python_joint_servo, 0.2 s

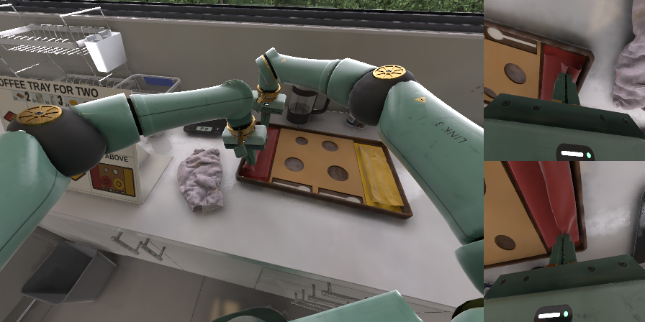R joints 103 16 -108 43 -107 93 -153, 678 -212 57, 8 -4 -100, 47 88 0, 2. L joints 101 -6 -99 64 124 -84 64, 519 -120 54, -1 -22 -98, 46 86 -20, 2. Torso joints 271. Base. Head -12 48. Camera 171 -17 454, 65 -14 -74, -21 -98 0
right.servo_j([1.800, 0.279, -1.880, 0.754, -1.874, 1.615, -2.670])
right.gripper.move(0.002)
left.servo_j([1.755, -0.102, -1.728, 1.110, 2.159, -1.461, 1.124])
left.gripper.move(0.002)
torso.move(0.271)
base.move(0.000, 0.000, 0.000)
head.move(-0.210, 0.838)

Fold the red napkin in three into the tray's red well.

right.servo_j([1.798, 0.256, -1.918, 0.724, -1.889, 1.653, -2.695])
right.gripper.move(0.001)
left.servo_j([1.737, -0.105, -1.721, 1.113, 2.146, -1.437, 1.117])
left.gripper.move(0.001)
head.move(-0.207, 0.838)
